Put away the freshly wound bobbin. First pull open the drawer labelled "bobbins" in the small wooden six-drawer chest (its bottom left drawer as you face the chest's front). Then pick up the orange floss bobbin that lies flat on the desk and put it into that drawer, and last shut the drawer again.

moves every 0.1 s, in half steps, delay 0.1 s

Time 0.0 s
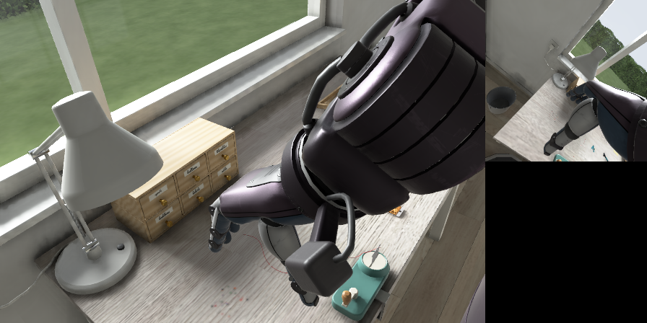C535 R500566310497600495422500563081t513490603i518589604m503589605r489590602l476588586e560509349

hold
Rm500499500
Ri498500500m500484499r500491501l500498501
Ri496500500m500463488r500464495l502480506
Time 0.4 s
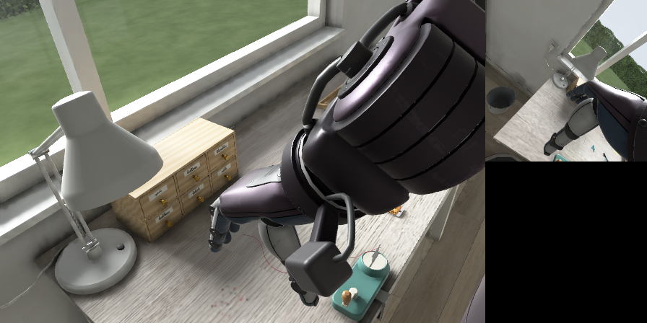C535 R500566310497600495422500563081t513490603i517589604m503586605r489588602l476587586e560509349

Ri496500500m501452468r502446473l505455497
Ri497500500m502463463r502455456l506448474
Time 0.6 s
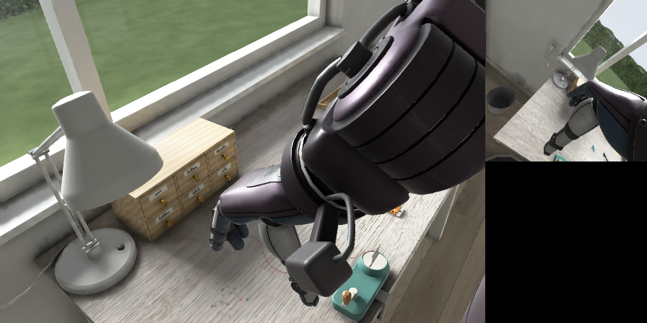C535 R500566310497600495422500563069t513490603i514589604m504554594r489556597l478568591e560509349

Rm502483472l504465460
hold
